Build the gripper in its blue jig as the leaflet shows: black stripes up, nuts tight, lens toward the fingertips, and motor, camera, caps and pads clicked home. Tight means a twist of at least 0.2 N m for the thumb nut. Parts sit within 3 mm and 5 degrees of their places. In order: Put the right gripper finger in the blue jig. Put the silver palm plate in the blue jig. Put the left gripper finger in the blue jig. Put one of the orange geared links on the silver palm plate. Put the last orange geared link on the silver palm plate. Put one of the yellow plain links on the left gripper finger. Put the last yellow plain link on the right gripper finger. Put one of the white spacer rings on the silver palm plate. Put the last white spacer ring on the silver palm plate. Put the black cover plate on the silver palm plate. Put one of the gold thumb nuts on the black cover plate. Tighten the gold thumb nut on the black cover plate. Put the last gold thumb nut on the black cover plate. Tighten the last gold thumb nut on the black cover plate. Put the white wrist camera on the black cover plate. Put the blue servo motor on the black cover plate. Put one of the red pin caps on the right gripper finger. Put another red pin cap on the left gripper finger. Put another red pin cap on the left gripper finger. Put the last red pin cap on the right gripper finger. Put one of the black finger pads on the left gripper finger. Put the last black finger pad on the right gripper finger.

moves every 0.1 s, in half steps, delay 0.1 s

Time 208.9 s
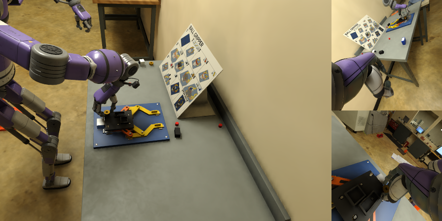C545 R454672413500600500415500447023t515527624i524566625m506565625r490540566e425597384 L396657557499600499416500554016t517475607i517431608m506456574r490460566e308588587

Ri500497501
Rm500501500
R500500500500508500500i500496500
R502500501500524500500i500494500m500501500
R502502501500546500500t501501500i500499500m500499500
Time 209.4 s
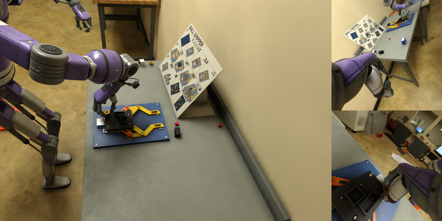C545 R454672413500600500413500451023t515526624i524563626m506565625r490540566e425597384 L396657557499600499416500554016t517475607i517431608m506456574r490460566e308588587

R500502500501568498500t501507499i499497499m500496499r500500498e491504484
R499502502501584498500t501512497i498494497m500493497r500500497
R500500500500598500500t502517495i498491496m500491496r500500497
R500500500502604501500t502513496i499492497m500493497r500500497e469502453
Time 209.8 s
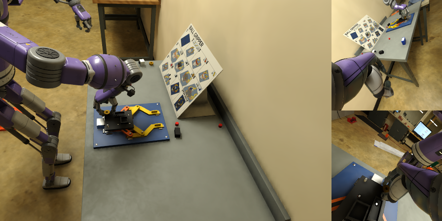C545 R454672413501600500400501504019t515529624i524562625m506563625r490540564e421599378 L396657557499600499416500554016t517475607i517431608m506456574r490460566e308588587

R500500500501606498500t502514496m499492497r500500497
R500500500501606498500t502515496i498491498r500500497
R503498499503606499500t502516495i498491497m499491496r500500497
R503498499503606499500m500491497r500501497e437484436
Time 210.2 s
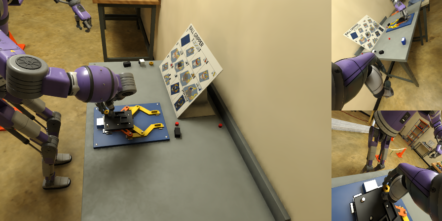C545 R453672413500600499435501576018t515530624i524562625m506563625r490540561e411599365 L396657557499600499416500554016t517475607i517431608m506456574r490460566e308588587

R502500501501606498500i498490496r500501497
R502500501501602498500
R500500500501596498500
R501500498501586498500i498490497m500492497r500501499
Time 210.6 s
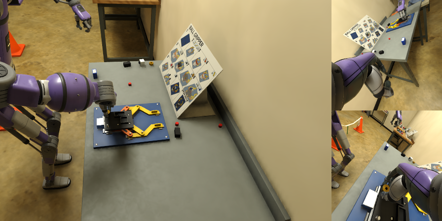C545 R453673413500600499508501600018t515530624i524562625m506562625r490541557e397594353 L396657557499600499416500554016t517475607i517431608m506456574r490460566e308588587

R500500500501574498500
R500500500500562500500
R500500500500558500500r500501499
R500502500500556500500
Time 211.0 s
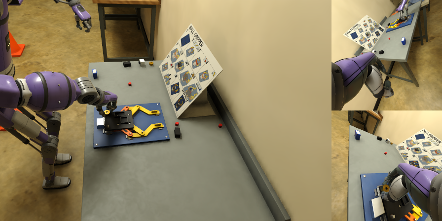C545 R453672413500600499558501581018t515530624i524562625m506562625r490542556e390592349 L396657557499600499416500554016t517475607i517431608m506456574r490460566e308588587

R500502500500558500500
R501500498500558500500
R501500498500560500500
R501502498500572500500
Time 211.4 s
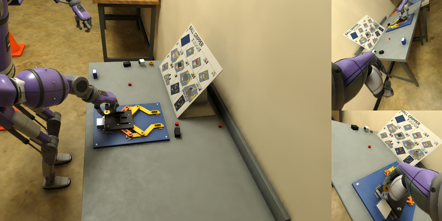C545 R453672414499600500587501549016t515530623i524561625m506562625r490543556e389593349 L396657557499600499416500554016t517475607i517431608m506456574r490460566e308588587

R501500498501586498500t501515495i499490497m499491496e529516517
R501500498501600498500
R503502499500604500500
R501502498500606500500
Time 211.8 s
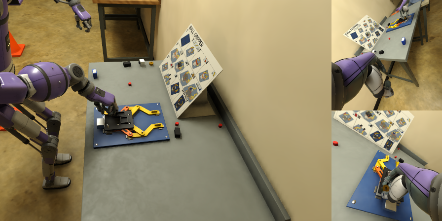C545 R453672413500600501599500484015t514530623i525560625m505561625r490543556e398599355 L396657557499600499416500554016t517475607i517431608m506456574r490460566e308588587

R500500500497608501500t502518495i498491497m500492497e573536564
R500500500499610502500
R500502500499606502500
R498502499499596502500
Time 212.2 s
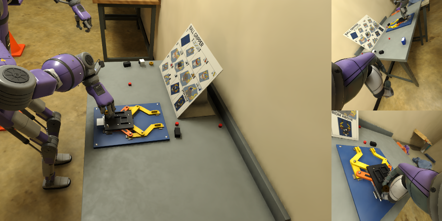C545 R454672413501600501556500417017t513529624i525560625m505562625r490543556e412607369 L396657557499600499416500554016t517475607i517431608m506456574r490460566e308587587

R499502502499570502500t504520494
R499502502499542502500
R500502500499516502500e509500511
R500502500t504516495i497492497m500492497
